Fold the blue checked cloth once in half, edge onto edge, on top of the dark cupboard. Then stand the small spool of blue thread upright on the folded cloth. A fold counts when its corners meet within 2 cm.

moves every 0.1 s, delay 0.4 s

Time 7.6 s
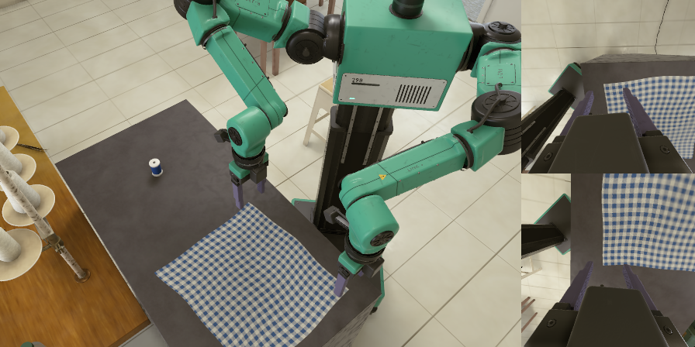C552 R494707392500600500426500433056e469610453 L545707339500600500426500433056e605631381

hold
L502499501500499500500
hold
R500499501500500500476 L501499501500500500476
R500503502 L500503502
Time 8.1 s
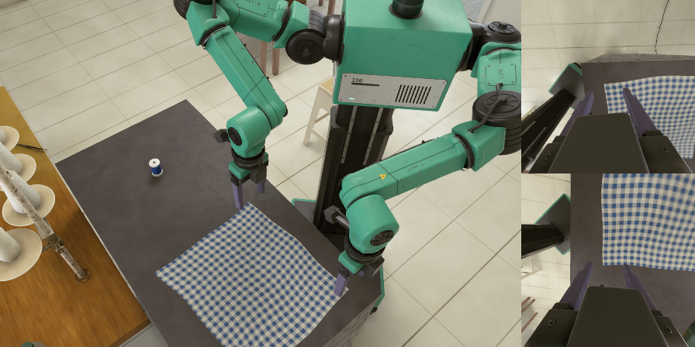C552 R494706392500600500426500433056e469610453 L545706339500600500426500433056e606631381

R500509503 L499509503
R500516503 L498515503e492507502
R499520503 L497519503e492509503
R499519503499499501500 L498519503e493511501
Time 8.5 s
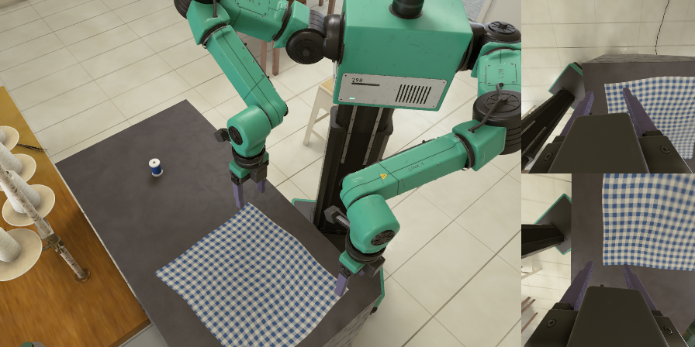C552 R494706392500600500426500433056e469610453 L545706339500600500426500433056e606631381

R500516502 L499517502e494509503
R501511502 L501512501e495509502
R501507502 L501507501
R501504501 L501503502
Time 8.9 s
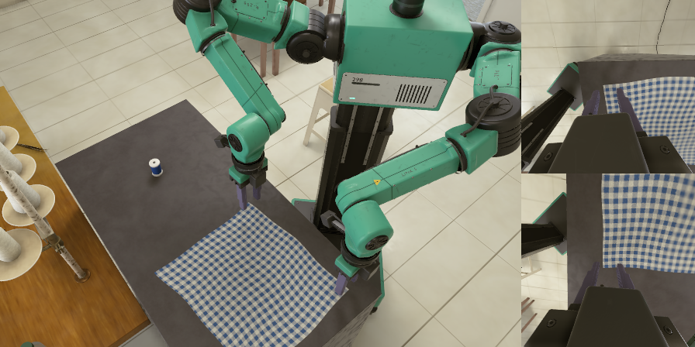C552 R493713393500600501426501433032e468613451 L544713340500600500426500433032e603634382

hold
hold
hold
L501502501
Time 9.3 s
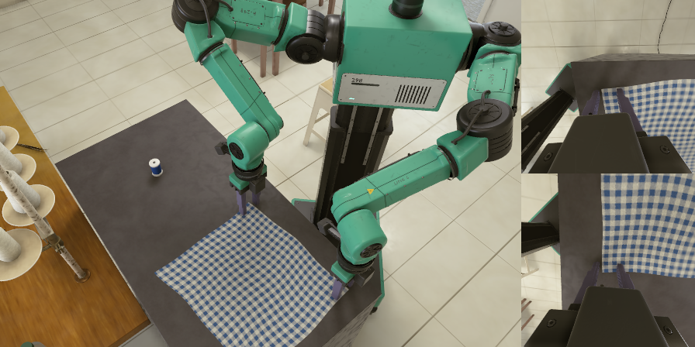C552 R493719394499600500426499432032e467616450 L544719340500600500426500433032e602637382

hold
R501501501 L501503501
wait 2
R501501501501500499492 L501502501500500500492
R500501500 L500502500
R499501499500500500484 L499502499501500500484
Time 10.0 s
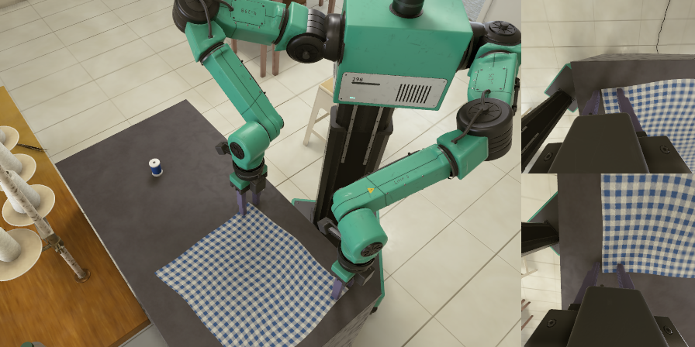C552 R493719394499600499426499432032e467617450 L544719340500600500426500433032e602638382

R498502498 L498502499
R497501498501500500492 L498502498500500499493
R497501498 L498503497
R496501498500500499493 L498503497500500500493
R496502497 L497503498
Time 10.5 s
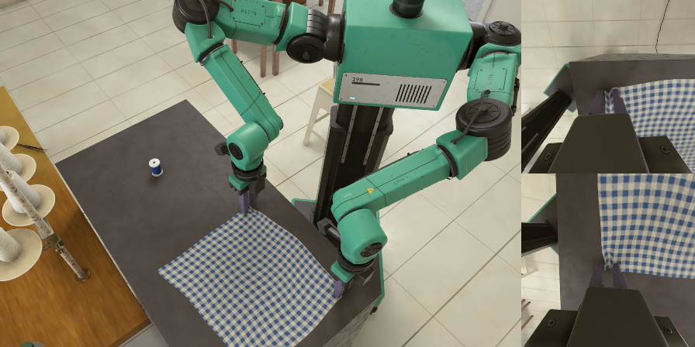C552 R492719393499600499426499432016e467617450 L543719339499600500426499433016e601638383

R497501497 L498503498
R498501498 L498503498
R498502499
hold
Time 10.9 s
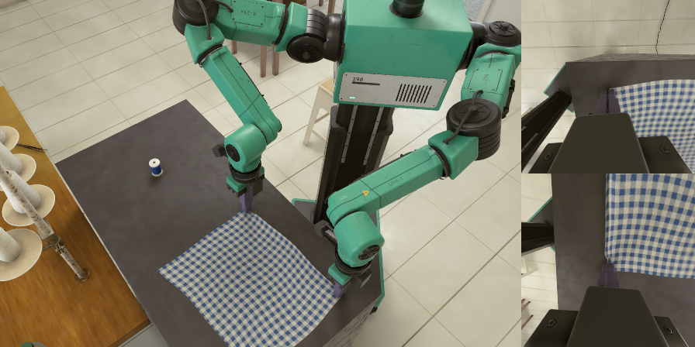C552 R491719392500600499426500432000e466618450 L542719338500600500426500433001e598640384

hold
R500495500501501501530
R500490501501501501540
R501487501501500501540
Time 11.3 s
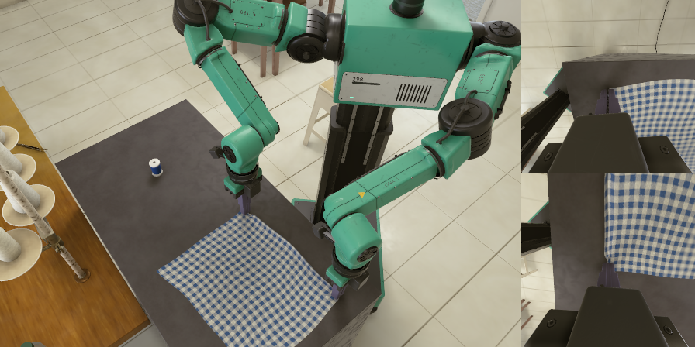C552 R490719391500600499426500432000e466619450 L541719338500600500426500433001e595641386

R502485501501500500540
R504481502500500500516
R506479503
R508483504
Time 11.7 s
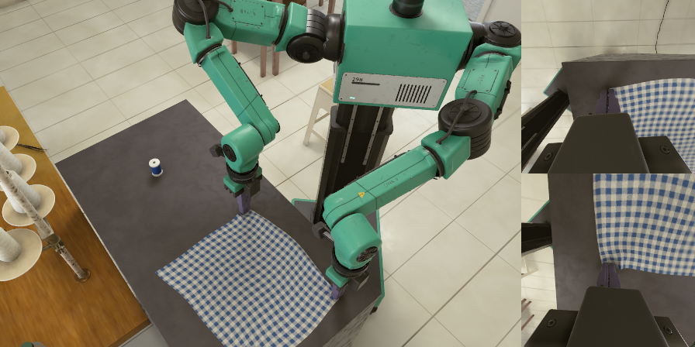C552 R490717391500600500426500433015e467617450 L541719337500600500426500433001e595641386

R508489504
R505494503
hold
hold
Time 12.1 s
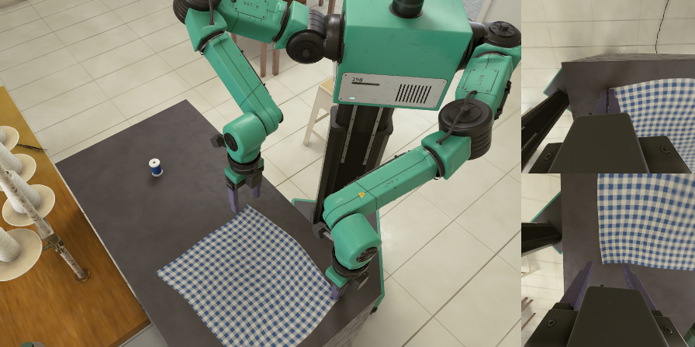C552 R491709392499600500426499433056e468612452 L541719337500600500426500433001e595641386

hold
hold
hold
R501500499
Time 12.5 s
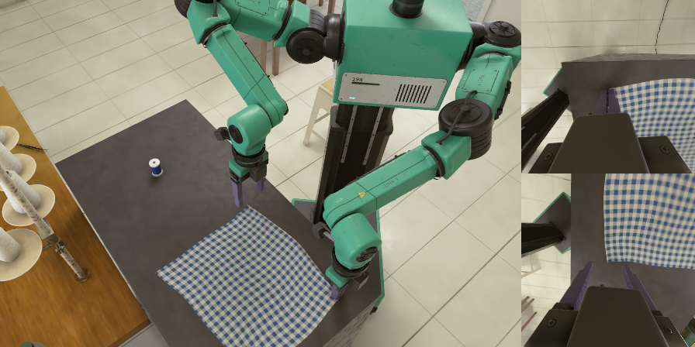C552 R493706393499600500426499433056e469610453 L541719337500600500426500433001e595641386

hold
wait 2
R500506498500500500478
R500512495
R500517494
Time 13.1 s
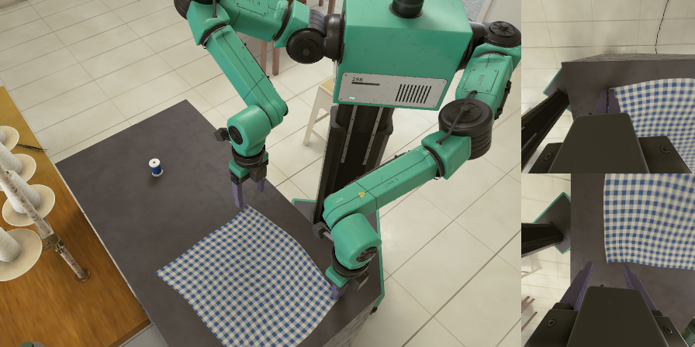C552 R493706393499600500426500433056e469610453 L541719337500600500426500433001e595641386

R500520495
R500518497499500499500e497512493
R500514498
R501510499
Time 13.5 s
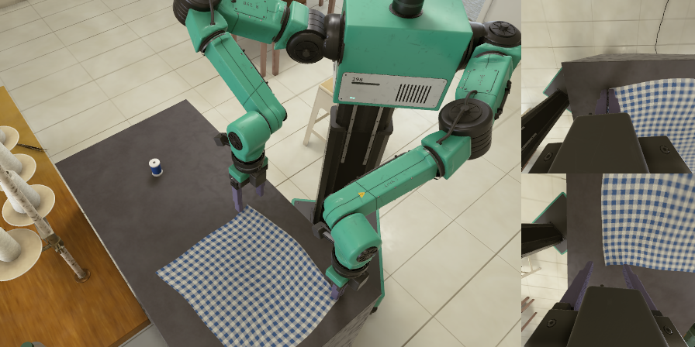C552 R493710391499600501426500433042e468613451 L541719337500600500426500433001e595641386

R501507499
hold
R501500500
hold
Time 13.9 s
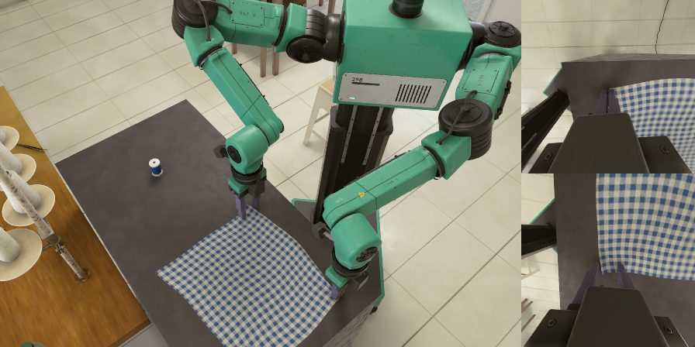C552 R493718390500600500426501433034e466619448 L541719337500600500426500433001e595641386

hold
hold
R501501501
hold
R501502501
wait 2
R500501500500500500490
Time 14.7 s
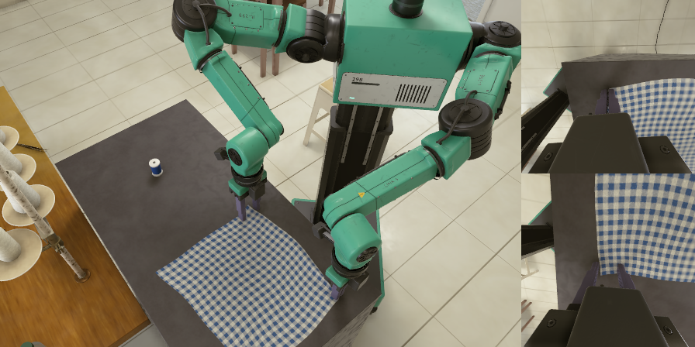C552 R493719390500600500426500433034e466621448 L541719337500600500426500433001e595641386

R498501498
R497502497500500500490
R497502498501500500490
R497502497501500500490
R496501497500500500494
R496502497500500500493
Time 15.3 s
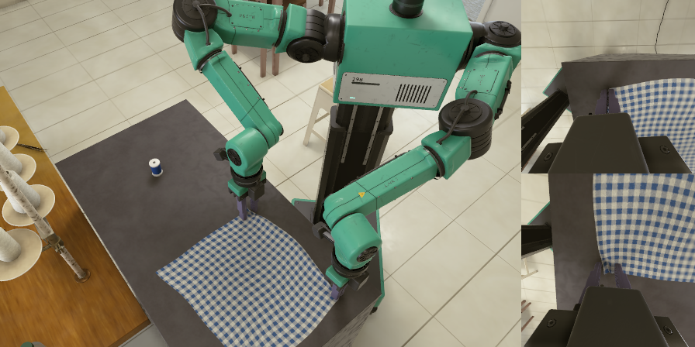C552 R492719389500600499426500433024e466621448 L541719337500600500426499433002e595641386

R496502497
R497501498500500500495
hold
hold
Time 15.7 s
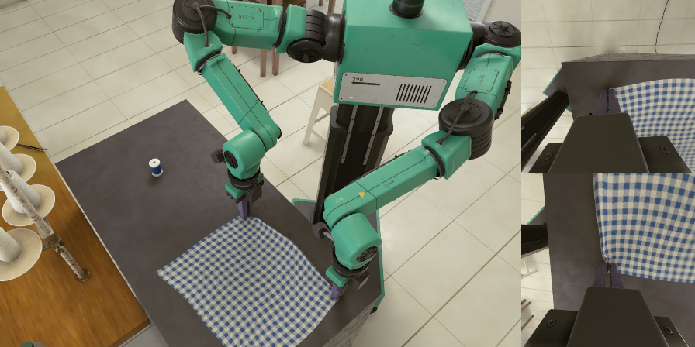C552 R491719388500600500426500433005e465622448 L541719337500600500426499433002e595641386

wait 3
R502495502502500498500 L503495502
R504487504504500496500 L505487504
R507478506504501496500 L508478506499500502500
R510472510504500497500 L511472510498500503500
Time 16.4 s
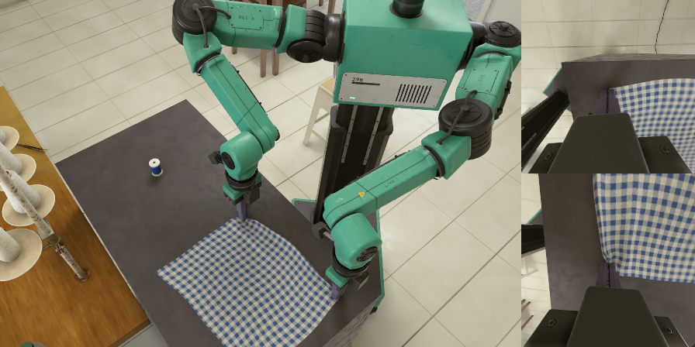C552 R490719387500600500426500433002e465622447 L541719337500600500426499433002e595641386

R513467513503500497500 L514466513498500503500
R514463515503500497500 L515461514498500503500e529470496
R513461515 L514459513498500503500
R513461514 L513460512497500503500
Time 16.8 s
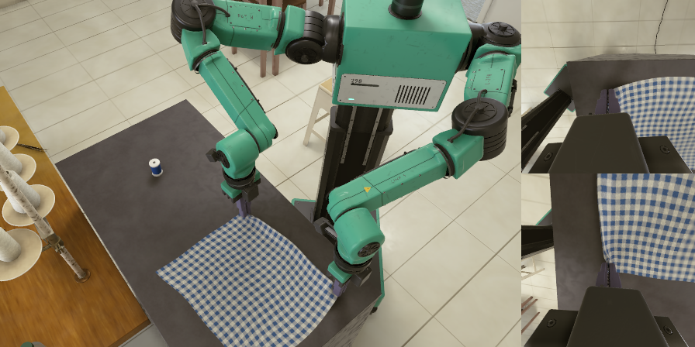C552 R491714388505600504426506433002e466620449 L542714338499600499426498433002e602636382

R511461511500500501500e509482514 L510460510496500505500
R507465507499500502500 L506464505495500507500
R496486497497500504500 L494485493494499507500
R484508485496500505500 L481509482494499506500
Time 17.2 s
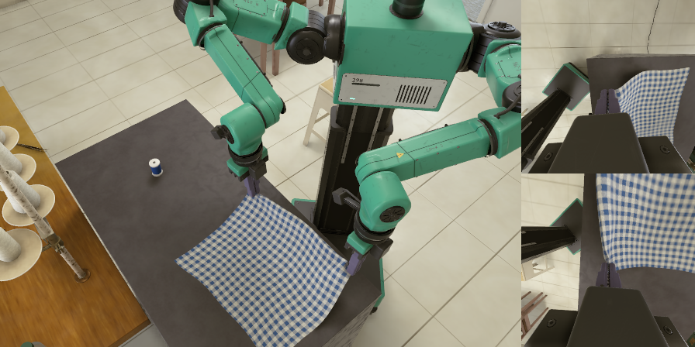C552 R496698393508599507426511433002e468612455 L547698343494600494426492433002e617622380

R478519480497500503500 L476522478495500505500
R479521481498500502500 L478524479496500504500
R484518486498500502500 L483519484
R491513492497500502500 L490513490498500502500
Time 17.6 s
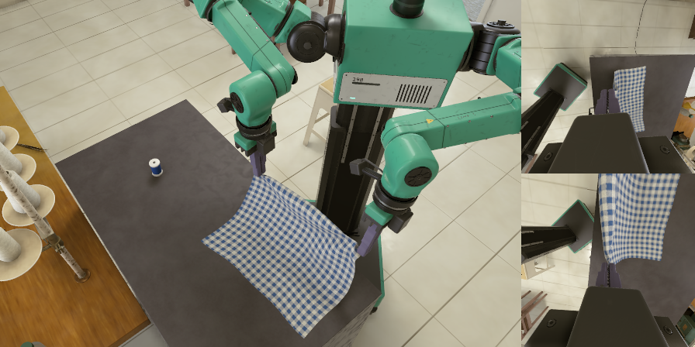C552 R498686395504600504426506433002e472606460 L549685345485598486428480434001e626616381

R497506497498500502500 L497506497
L501502501
Le497498501
hold
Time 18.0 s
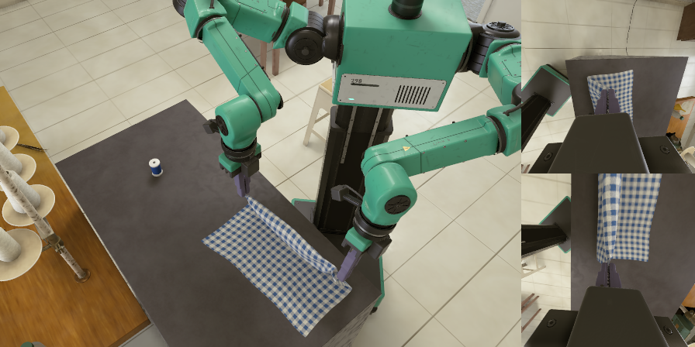C552 R489695387502600502426502433002e469610455 L539695336480596482429474435001e618623380

L500499500
hold
hold
hold
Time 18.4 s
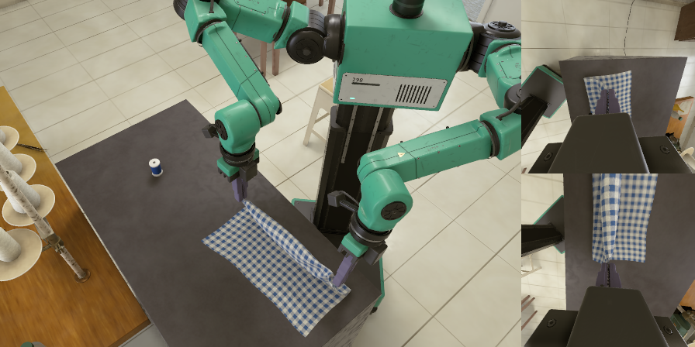C552 R488696386500600500426500433002e469611454 L538697335479596481430472435001e616624380

hold
hold
R495503497 L497503497499500501500
R488507492499500501500 L494507493
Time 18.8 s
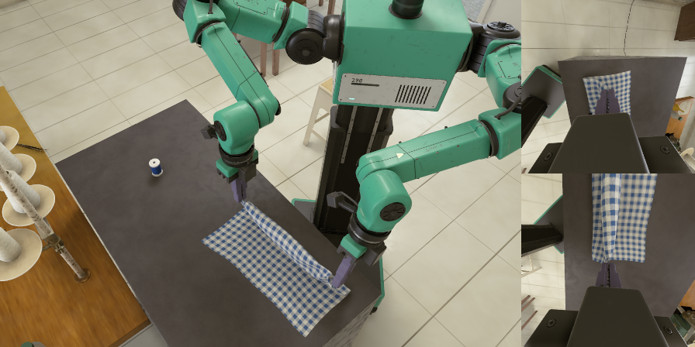C552 R488697386500600500426500433002e469611453 L537697334479596481429472435001e616624380

R484511488e497507491 L491510490498500501500
R482514487499500501500 L489512488498500502500
R480518486498500501500 L489516487498501502500
R480520486498500502500 L490519487497501502500
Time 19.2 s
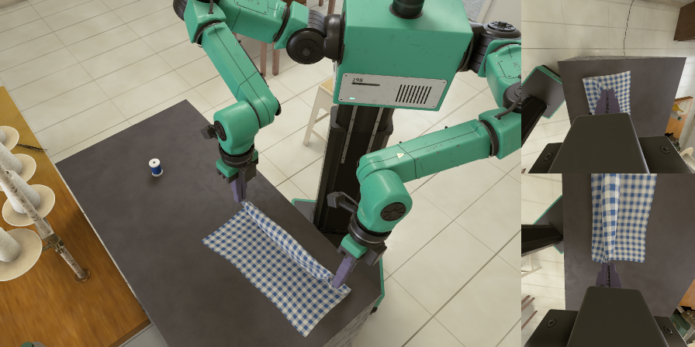C552 R487697385500600500426500433002e468612453 L537697334478596481430471435001e615624380

R483521489498500502500 L492520489497500502500
R486522491498500502500 L494520491497500502500
R490520494 L496518493498500502500
R494516497 L499515495
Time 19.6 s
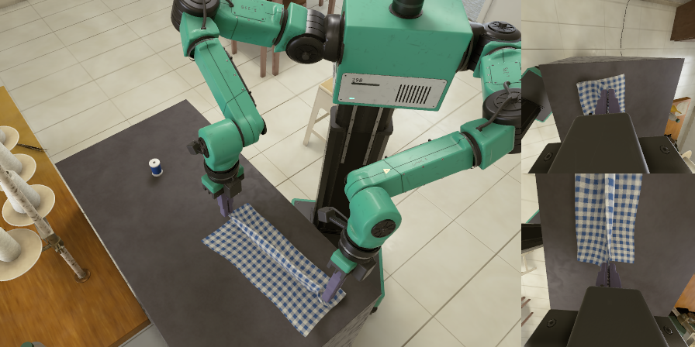C552 R479704379499600499426499433002e467616448 L532704329477595479430469436001e608630380

R496512499499500501500 L500511497498499501500
R497508500499500501513 L501507498498499500514
L503503499499500500500
R500500502
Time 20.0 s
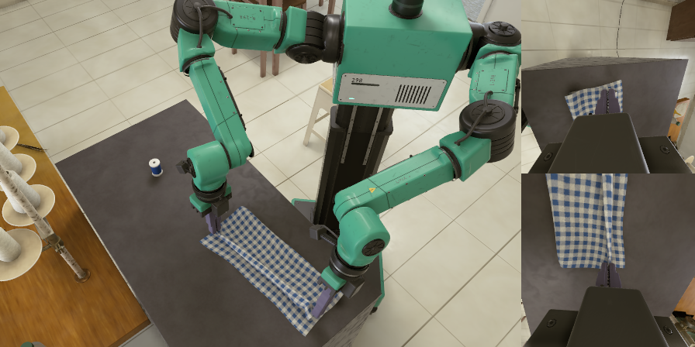C552 R472714374498600497426496433002e467620442 L528713324474594477430465437001e602638382

hold
hold
hold
R500499501500500501511 L500498500500500500510
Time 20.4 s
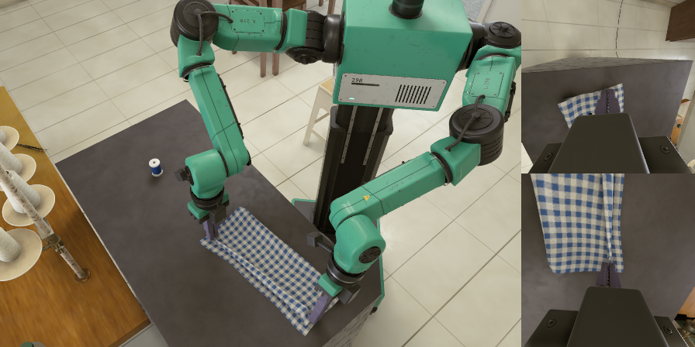C552 R471718373497600496426495433007e467620440 L527717323473593476431464438001e600641383

R496499496499500501500 L496497496499500501500
R491498491498500501500 L491497493497500503500
R488498489498500502500 L487496489494500507500
R488498490497500504500 L485496486491500509500
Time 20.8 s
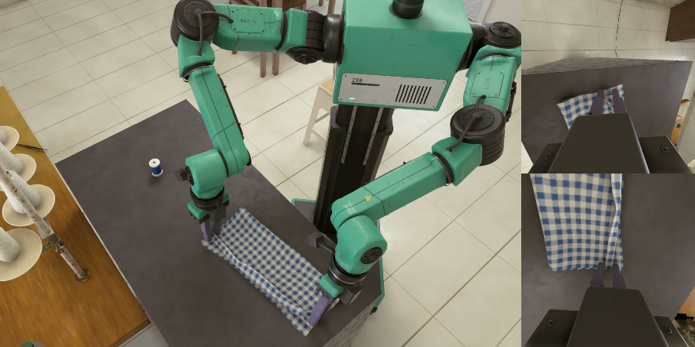C552 R471718373497600496426495433015e467620440 L527717323473593476431464438015e600641383

R490497491496500505500 L486496485490500511500
R491496492496500505503 L487494487489500512503
R495491495495500505500 L492490493491500509500e509496495
R498485498495500505500 L497485498494500507500
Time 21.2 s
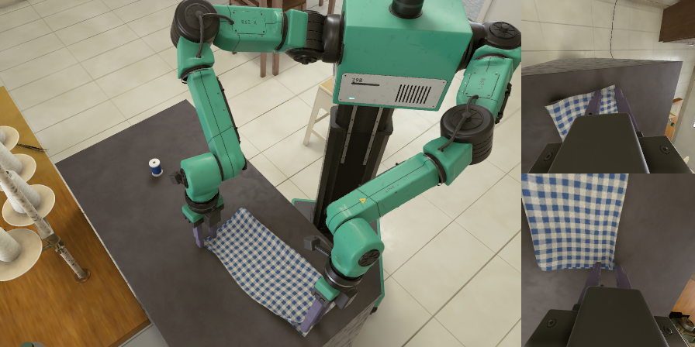C552 R467718370495600495426493433026e468620438 L523716319469591472433458439025e597643385

R497478498496500504500 L498478499496500505500
R496476498 L497475498497500504500
R497484498499500501500 L498484499
L500495501499500501500
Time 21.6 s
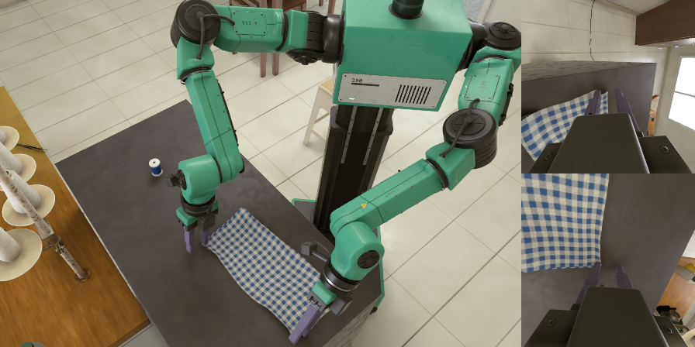C552 R463716366488599489427483434029e468619438 L517714314456580460440440447029e599644384

L501499501
hold
hold
hold
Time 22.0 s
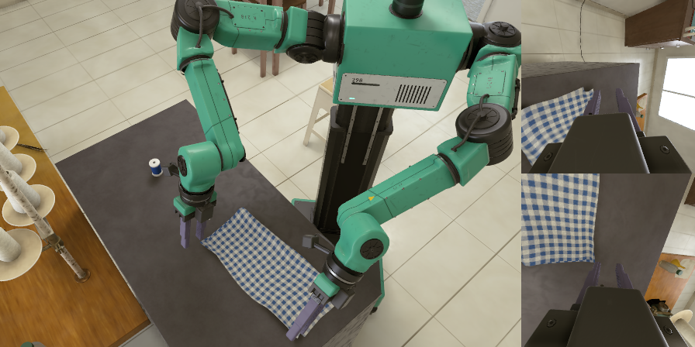C552 R461708364484597484428478435029e467618442 L516705313452576456444435449028e603640382

R502498503
R502498503 L503498502
hold
L502499502
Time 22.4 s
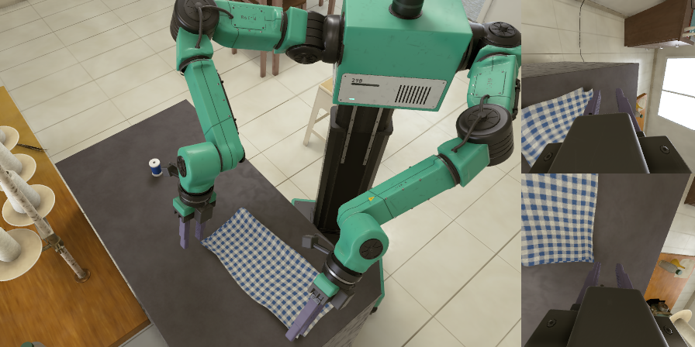C552 R461708364484597485428478435029e467618442 L515705312452575456444434449028e603640382

hold
hold
R502494511e498501510 L504496504501500499500
R504489520500500499504e496503523 L509494505502500498500
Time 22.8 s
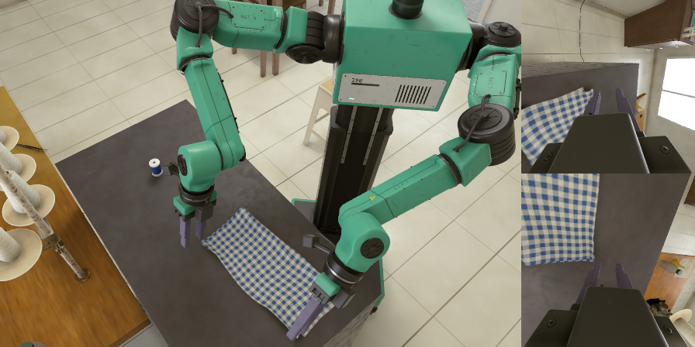C552 R461708365484597485428478435029e467618442 L516705312452575456444434449028e604640382

R508484524499499497500e500493525 L514490507502500497500
R511481528499499496511e506479524 L518488509503500497500
R519478523500499495500 L527484512506500495500
R530477512500500494505 L536482515508500492500e522476497
R536483494500499493500 L538482515508500491500
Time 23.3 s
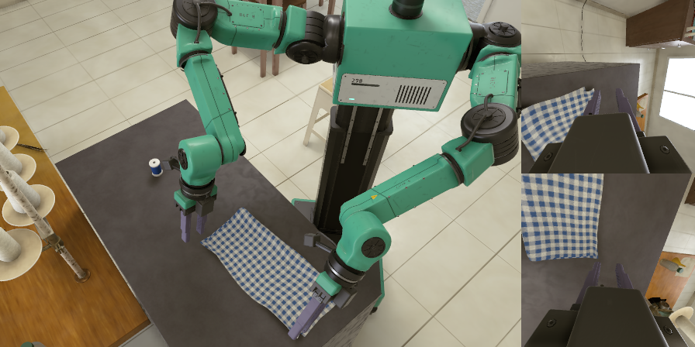C552 R462706368485598484427478435029e466619448 L517704313453577457443436448028e605638381

R535490478500499493500 L535486514508500492500
R522496481500500495500e488534487 L522492509506501495500
R508499493e491534497 L508497504
R501499500e493534504
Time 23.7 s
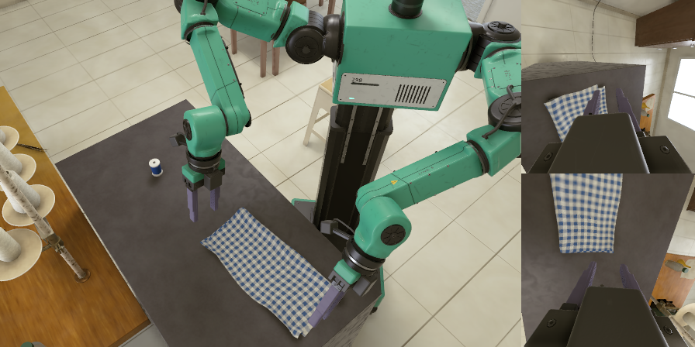C552 R470697377492598482427482434045e469611457 L528698318459583463438445444028e614630379

Re495533503
Re497525501
Re499516501 Le498503499
Re499509500
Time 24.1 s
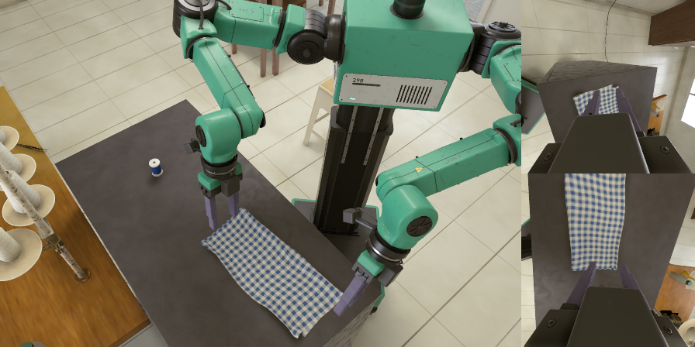C552 R480695369499598482426488434045e465623453 L538694321465589469434454441028e621625379

R505500496500500500503e499523496 L505499502500500499500
R513501485499500498500e504547481 L512496506502500497500
R522500474499499497500e510556465 L518493509503500496500
R527503467499499497500 L522493509504500496500
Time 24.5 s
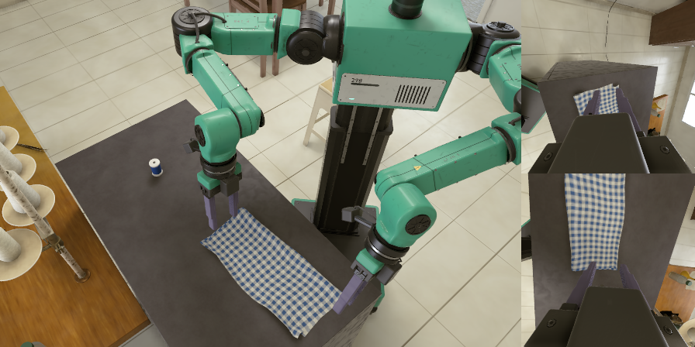C552 R480695369499598482426487434045e464634453 L538694322466589470434454441028e621625379

R529504463499499497500 L524494509505500496500
R529505461499500496500 L525494510505500495500
R527506462499500496500 L525494511505500495500e510491503
R525508463498500496500 L525495512504500495500
